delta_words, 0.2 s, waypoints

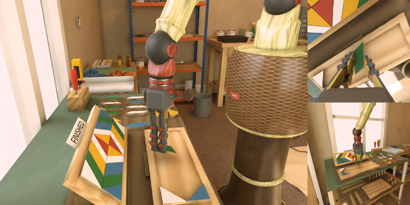R 18 364 598, 0 100 1, 41 -1 91, 27. Base. Camera 445, 0 37 93, 100 1 0

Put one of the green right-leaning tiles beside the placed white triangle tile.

R right 10 down 1 near 60 cw 5 close 8 B500500500
